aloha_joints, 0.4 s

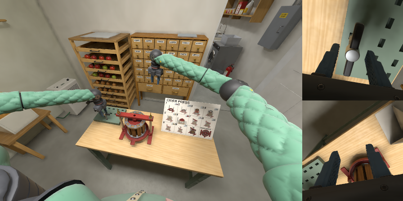R joints 80 12 -77 77 -102 98 85, 869 111 353, 0 0 -100, -38 -93 0, 45. L joints 80 74 -106 106 79 -66 -57, 654 530 121, 0 -1 -100, 100 -2 0, 45. Torso joints 837. Camera 148 21 803, 73 12 -67, 17 -99 0
[1.399, 1.294, -1.853, 1.850, 1.387, -1.148, -0.988, 0.41, 1.405, 0.210, -1.350, 1.347, -1.781, 1.709, 1.488, 0.41, 0.837]

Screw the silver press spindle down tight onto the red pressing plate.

[1.380, 1.285, -1.856, 1.838, 1.377, -1.128, -0.986, 0.41, 1.405, 0.211, -1.350, 1.348, -1.781, 1.709, 1.489, 0.41, 0.837]
